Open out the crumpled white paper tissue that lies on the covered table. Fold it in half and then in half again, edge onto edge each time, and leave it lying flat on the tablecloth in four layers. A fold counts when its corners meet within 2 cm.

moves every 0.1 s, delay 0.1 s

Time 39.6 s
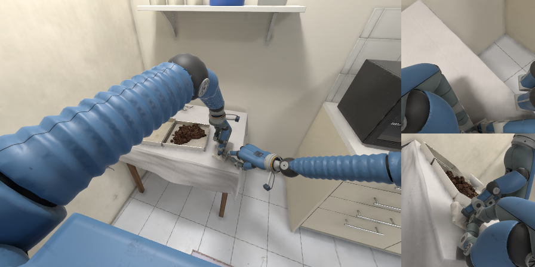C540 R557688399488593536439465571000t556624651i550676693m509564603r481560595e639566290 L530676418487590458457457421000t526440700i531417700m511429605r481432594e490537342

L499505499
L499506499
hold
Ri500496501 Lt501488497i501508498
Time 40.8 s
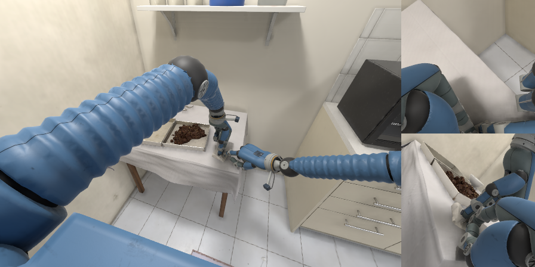C540 R557687399488593535439465571000t556624651i550673694m509564603r481560595e639566290 L530677419487590458457457421000t525440700i531418700m511428602r481431591e490538342

R507480486i500502500 Lt502482495m500500499
R501477479i500503499e510473495
R486482476
R471491481
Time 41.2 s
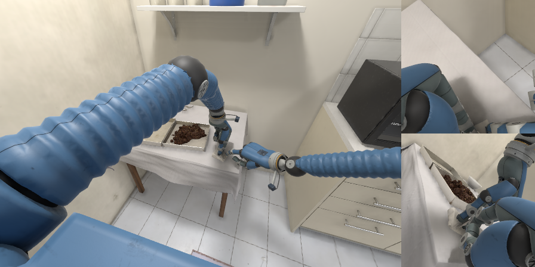C540 R559680395488593536439465571000t556624651i550675693m509564603r481560595e642558289 L530677419487590458457457421000t525440700i531417700m511428601r481431591e489538342

R465503489
R467512495
R477516498
R486516500
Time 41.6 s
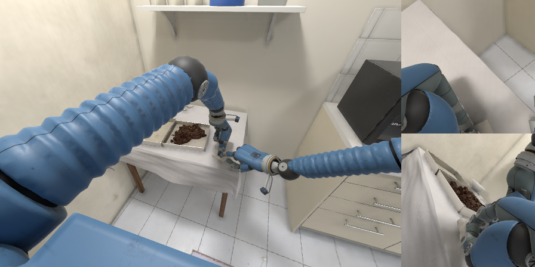C540 R549681391488593535439465571000t556624651i550675693m509564603r481560595e636552294 L531677419487590458457457421000t525440700i531417700m511428601r481431591e490538342

R494516500
R497515499
R499512499
hold
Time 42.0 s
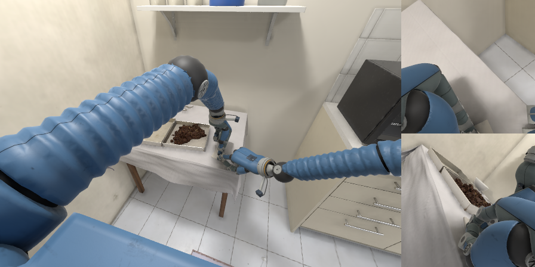C540 R547687391489593535438466571000t556624651i550675693m509564603r481560595e633556296 L531677419487590458457457421000t525440700i531417700m511428601r481431591e490538342

hold
hold
Ri500499501
hold
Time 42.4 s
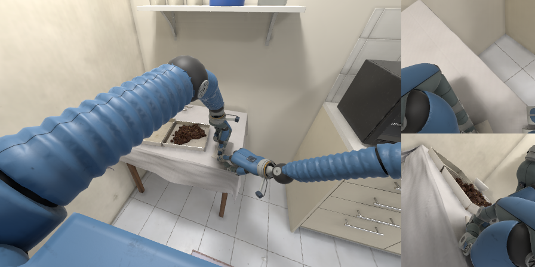C540 R547688391488593535438465571000t556624651i550676693m509564603r481560595e633559296 L531677419487590458457457421000t525440700i531417700m511428601r481431591e490538342

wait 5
Ri500498500
hold
hold
Ri500499501
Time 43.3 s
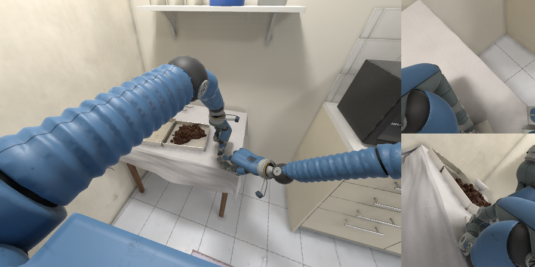C540 R547688391488593535438465571000t556624651i550676693m509564603r481560595e633559296 L531677419487590458457457421000t525440700i531417700m511428601r481431591e490538342

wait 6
Ri500498500
hold
hold
hold
hold
Ri500499501
hold
hold
hold
hold
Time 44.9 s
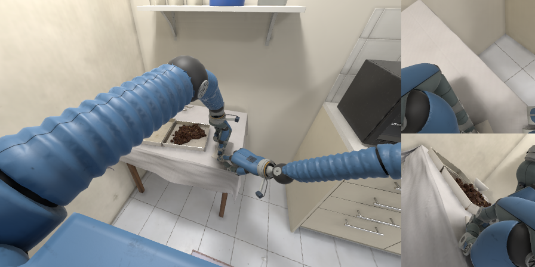C540 R547688391488593535438465571000t556624651i550676693m509564603r481560595e633559296 L531677419487590458457457421000t525440700i531417700m511428601r481431591e490538342

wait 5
L499501497502500500500
L498499496504500499500t502488496i501507497m500501504r500501502
L498497496505500499500t502499498i500495500m500501509r500502508
L498496496505500499500t501508498i498486500m500502515r501506512
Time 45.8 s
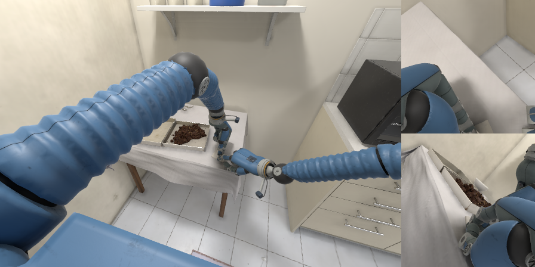C540 R547688391488593535438465571000t556624651i550676693m509564603r481560595e633559296 L530677418488591461457459420000t525439699i530416700m511429603r481432592e490536341

L499496497504500499500t501511499i498483500m500499511r500503511
L499496498503500499500i498488500m500500509r500501508
L499497499502500499500t500504500i499492500m500500504
hold
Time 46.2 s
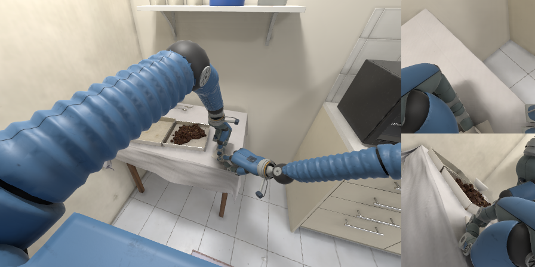C540 R547688391488593535438465571000t556624651i550676693m509564603r481560595e633559296 L530675418489593465456464418008t526449698i529401700m511429618r482436605e490530340

L500498499502500499500m500501501
L500499500503500499500i500500501
L501499501506500498500i500502500
L502500503509500497500i500503500
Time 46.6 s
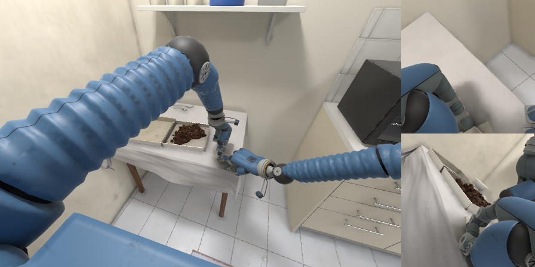C540 R547688391488593535438465571000t556624651i550676693m509564603r481560595e633559296 L531675418490594468456467417009t526449697i529399700m511430620r482436606e490528340

L504500504512500496500
L504497504515500496500
L502490501515500495500
Ri500498500 L497482498515500495500
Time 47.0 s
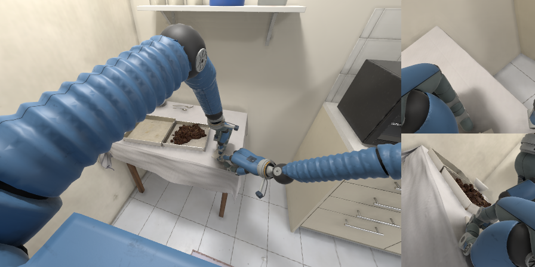C540 R547688391488593535438465571000t556624651i550676693m509564603r481560595e633559296 L532675421494598482455482413007t526449697i529401700m511430620r482436606e488523340

L485474495512501496500
L472471492508503497500
L462471491505504497500
L460473491503505497500
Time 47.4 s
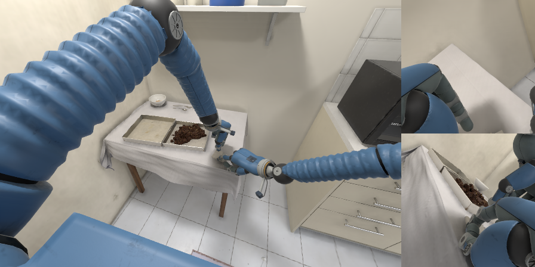C540 R547688391488593535438465571000t556624651i550675693m509564603r481560595e633559296 L527666420498600499453498412007t526449697i529401700m511430620r482436606e476511343

L471482494
Ri501499501 L485491496499502499500
hold
hold
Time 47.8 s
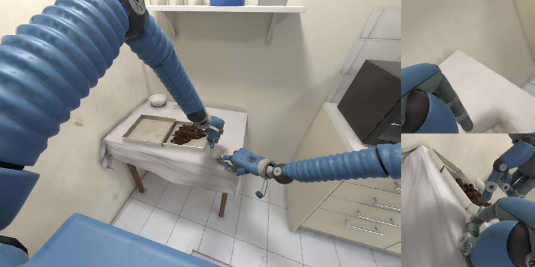C540 R547688391488593535438465571000t556624651i550676693m509564603r481560595e634559296 L519660419501600502450502413007t526449697i529401700m511430620r482436606e458503347

hold
Ri499499501
L499500499
hold
Ri500498500 L499500499
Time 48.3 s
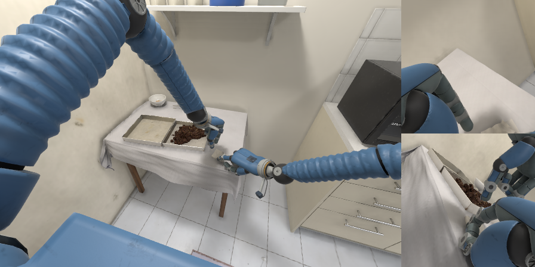C540 R547688391488593535438465571000t556624651i550676694m509564603r481560595e634559296 L519660419500600501450501413007t526449697i529401700m511430620r482436606e458503347

hold
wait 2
R499496499 L499501499
R501491499 L500502499
R508483499 L503508496
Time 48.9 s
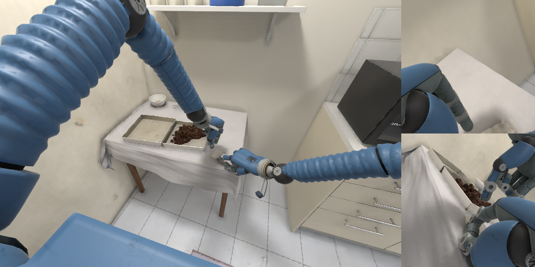C540 R547687391488593535438465571000t556624651i550675693m509564603r481560595e633559296 L519660419500600501450501413007t526449697i529401700m511430620r482436606e458503347

R517479499i500501500 L508515494
R532481502 L512521492
R544488506 L514523492
R548495517 L513523492500499500500
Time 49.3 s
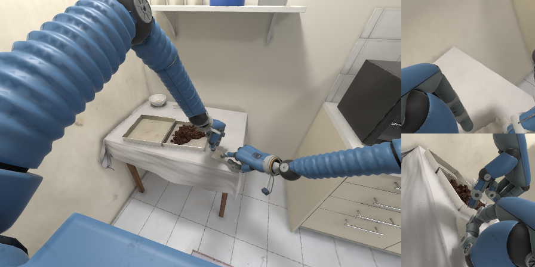C540 R554681391489593536438466571000t556624651i550676693m509564603r481560595e637553294 L522665417500600501450501414007t526449697i529401700m511430620r482436606e460506347

R545500524 L511521493
R531501521 L507518495
R517501511 L503515497
L500512499
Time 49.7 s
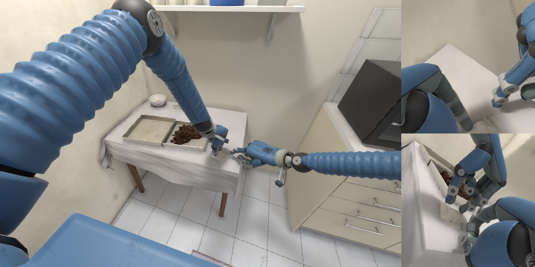C540 R567680398488593534437467571000t556624651i550676693m509564603r481560595e646561285 L525672415500600500451500413007t526449697i529401700m511430620r482436606e464512348

L499512498
L499511499
L499511499
Lt500501500i500501500
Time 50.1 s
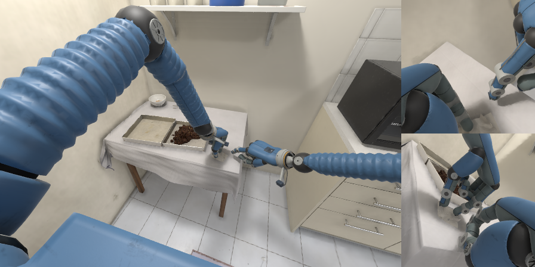C540 R568681398488593535438466571000t556624651i550676693m509564603r481560595e647563284 L525676415500600500450500413007t526449697i529401700m511430620r482436606e465516349

L499504499t500498500i500503499m500500497r500499498
Lm500500495r500500496
Lm500501495r500500495
Li500501500m500500495r500500495
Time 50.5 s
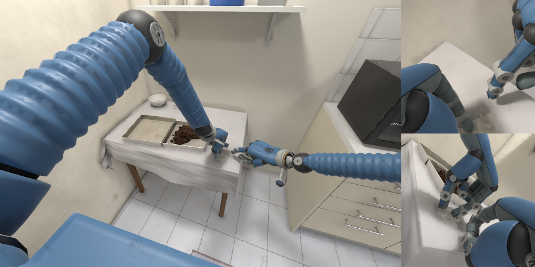C540 R568681399488593535438466571000t556624651i550676693m509564603r481560595e647562284 L525677415500600500451501413005t526448697i529404699m511430616r482435603e464518350

Lm500500496r500499496
Li500501500
R491499499 Li500499500
R479499500 Lt500502500i499497500m500500503r500500503
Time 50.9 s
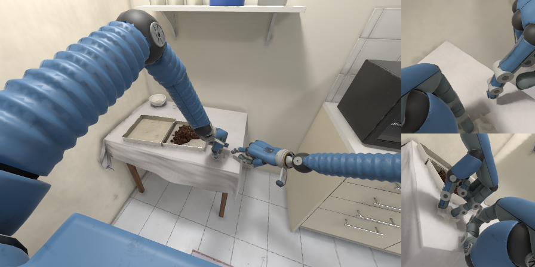C540 R568681399488593535438466571000t556624651i550676693m509564603r481560595e647562284 L525677415500600500451500413004t526448698i529405699m511430612r482435599e464518350

R468499502 Lt500504501i499494501m500501505r500501507
R465502505 Li499494501m500501506r500501507
R471505506e477500519 Lt500504501i499494501m499500504
R480508506e483508512 Lt500504500m499499503
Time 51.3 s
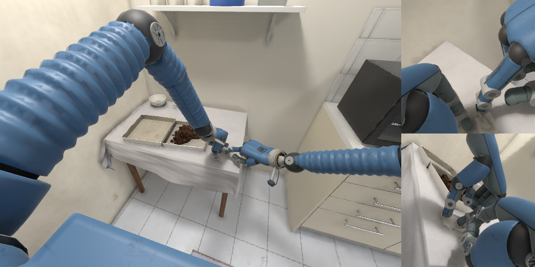C540 R558681400488593535439465571000t556624651i550676693m509564603r481560595e641559290 L525677415500600500451500413008t526450698i529401700m511431617r482436606e465518350

R489512504e490517505 Li499496500
R495513503e495521500
R500514502e498524498 Lt501502500
R501513501e499524497 Li500498501
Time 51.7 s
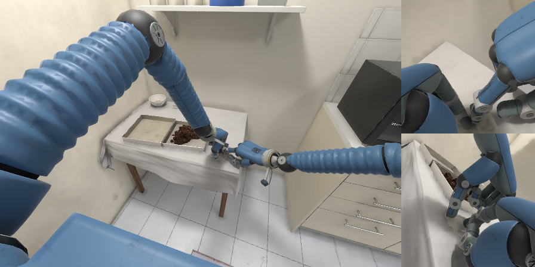C540 R555685402489593535438466571000t556624651i550676693m509564603r481560595e636561293 L525677415500600501451501413012t526452698i528398700m510430620r482436606e465518350

R501511500 Lt501498500i500501500m500500499r500500499
Lt500497500i500502500m500500495r500499496
R500500498 Lm500501495r500500495
R500495497 Lt500497500m500501495r500500495
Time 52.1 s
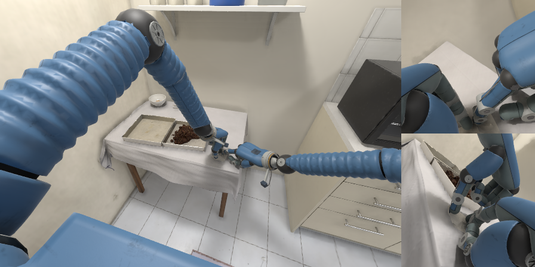C540 R555687402488593535438465571000t556624651i550677693m509564603r481560595e636566292 L525677415500600501451501413010t527451698i529399700m511430617r482435603e464517350

R498493495 Li500501500m500500495r500499496
R496494491 Lm500499497r500499498
R496501489
R498506492 Lm500500502r500500502
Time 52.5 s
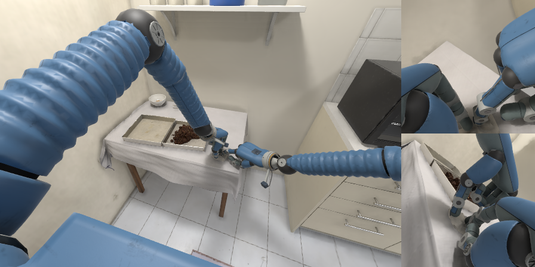C540 R555686400488593535438465571000t556624651i550676693m509564603r481560595e637563293 L525677415500600501451501413008t527449698i529400700m511430612r482434599e464517350

R499508495
Lm500500503r500501503
R499499499 Lm500500503
R500495498 Lr500500502
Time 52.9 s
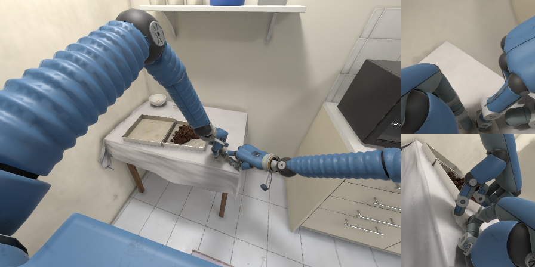C540 R554687399488593535438465571000t556624651i550677693m509564603r481560595e637564293 L525677415500600501451501413007t527448698i529400700m511430614r482435602e464517350

R499493495 Lm500500502
R498494490 Lr500500502
R498500488
R498507490 Lt500501500m500500501
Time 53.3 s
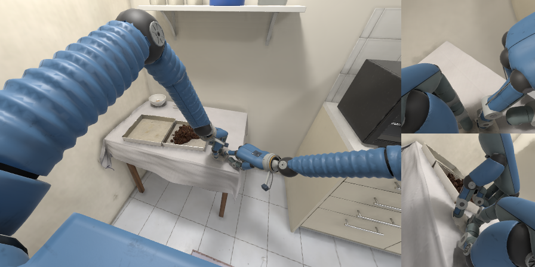C540 R554686397488593535438465571000t556624651i550676693m509564603r481560595e637561293 L525677415500600501451501413007t527449698i529400700m511430616r482435604e464517350

R500508495
hold
R500498498
R500493498
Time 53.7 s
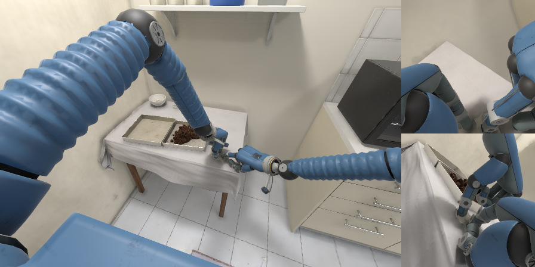C540 R554687395488593535438465571000t556624651i550677693m509564603r481560595e637562292 L525677415500600501451501413008t527449698i529400700m511430617r482435604e464517350

R505486497
R513481495
R522481491
R529487487
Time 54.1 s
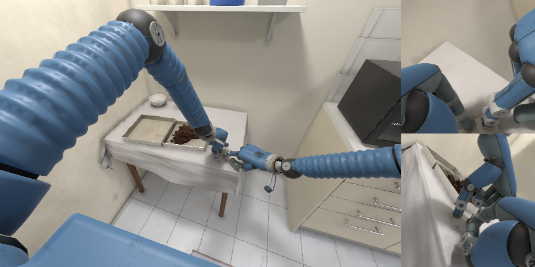C540 R557683394489593536438465571000t556624651i550676693m509564603r481560595e639558291 L525677415500600501451501413008t527449698i529400700m511430617r482435604e464517350

R526493488
R516497492
hold
hold
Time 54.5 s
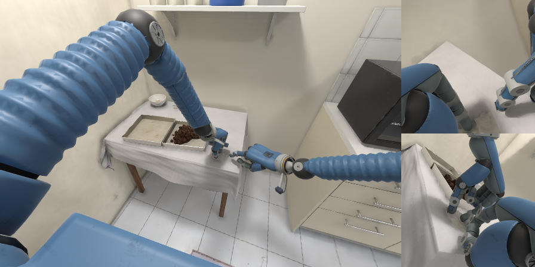C540 R565680391488593535438465571000t556624651i550676693m509564603r481560595e646556285 L525677415500600501451501413008t527449698i529400700m511430617r482435604e464517350

hold
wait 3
R500500499
hold
hold
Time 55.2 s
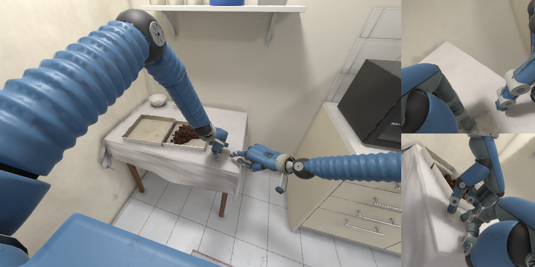C540 R565680391488593535438466571000t556624651i550676693m509564603r481560595e647556285 L525677415500600501451501413008t527449698i529400700m511430617r482435604e464517350

R500500499
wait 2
R493502485501503503500 L499502495500507500500
R487504470501507506500 L499502492500515500500
R483506458502510508500e508507491 L498502489500520500500
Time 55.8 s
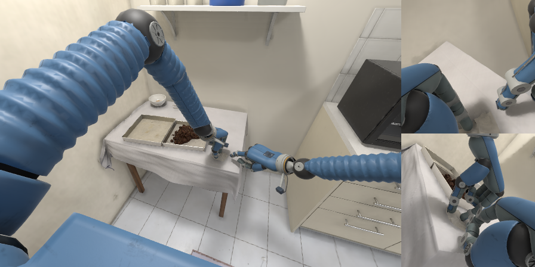C540 R565680390488593535439465571000t556624651i550676693m509564603r481560595e647556284 L525677415500600501449501414008t527449698i529400700m511430617r482435604e463517350

R482507455502511508500 L498501488500522500500
R483508455502510508500 L498502488499522499500
R482509456502509509500 L498502489499522499500
R481511461504508509500 L498502489499522499500
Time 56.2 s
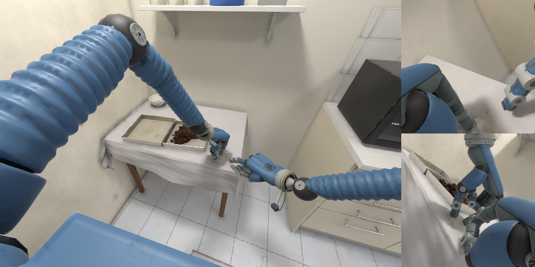C540 R559682376484590540452458577000t556624651i550676693m509564603r481560595e650559281 L525677412499600501430501429008t527449698i529400700m511430617r482435604e451520354

R480516467506506509500 L498502489499522499500
R478521476510503508500 L498502488499521499500
R478526483513501508500e493561484 L498502489499521499500
R477528488515500508500e487565485 L498502489499521499500
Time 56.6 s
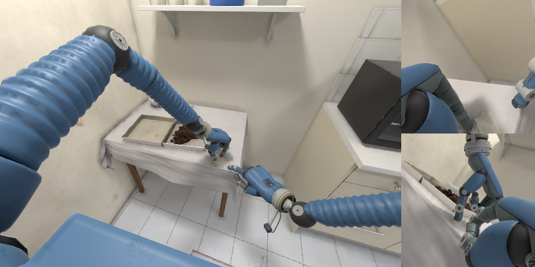C540 R553686365479585547464448577000t556624651i550676693m509564603r481560595e652571276 L525677408500600501414500450008t527449698i529400700m511430617r482435604e438526357

R477530489515500508500 L498502489499522499500
R478528491514500507500 L498502489499522499500
R478527495513500506500 L497502488499522499500
R478525499511500505500 L498502489499521499500e487528502
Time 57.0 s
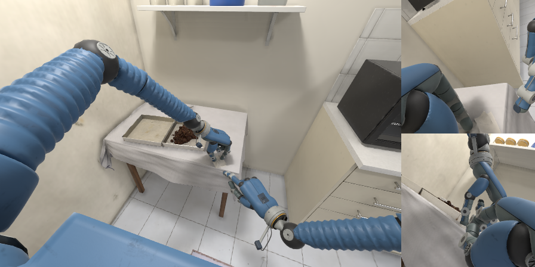C540 R545695363472574561469433567000t556624651i550676693m509564603r481560595e647592272 L525677405500600501404500474008t527449698i529400700m511430617r482435604e428534359

R479525501508500504500 L498502489499521499500e491526501
R479524502507500503500 L498501488499521500500e495525501
R481522503506500503500 L498501488499521500500e499524501
R486516502 L498501488499521500500
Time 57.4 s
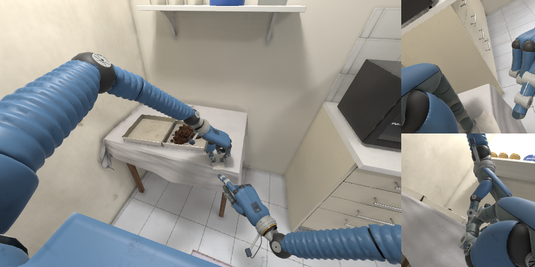C540 R538703364468565569473424559000t556624651i550676693m509564603r481560595e637605272 L525677402501600501400501499008t527449698i529400700m511430617r482435604e424541359

R493508501502501501500 L499502489499520500500
L499501492500515500500
hold
hold
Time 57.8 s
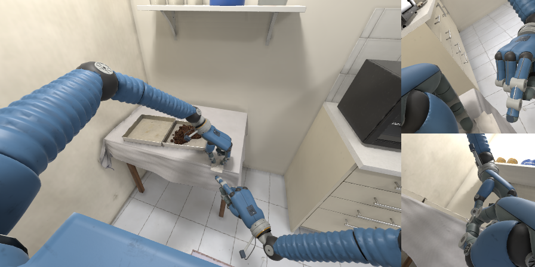C540 R534706364466561572474421556000t556624651i550676693m509564603r481560595e632611273 L524677398501600500403501522008t527449698i529400700m511430617r482435604e424547359

hold
hold
hold
R498501507
R497502515
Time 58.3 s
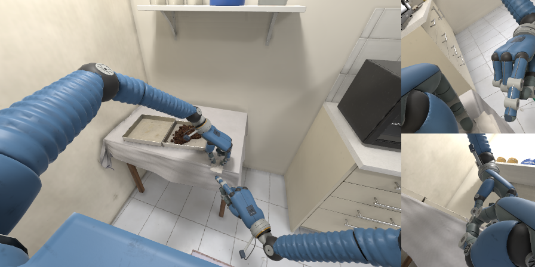C540 R534706365467561572474421556000t556624651i550676693m509564603r481560595e632610273 L524677398501600500403501524008t527449698i529400700m511430617r482435604e424547359

R495503523
R496503523 Li500499500
R496498519
R497493514e497496505
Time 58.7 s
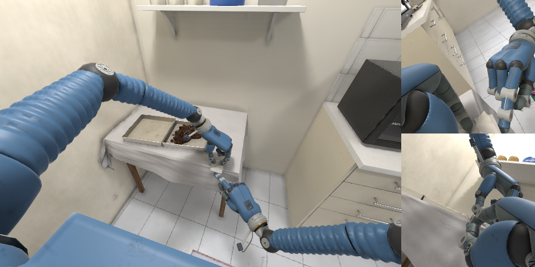C540 R533707372466561572474421556000t556624651i550676693m509564603r481560595e628611276 L524677398501600500403501524008t527449698i529400700m511430617r482435604e424547359

R498488509e502493503
R499485506499500499500e506491502
R500483504499500499500
R501483504498500499500
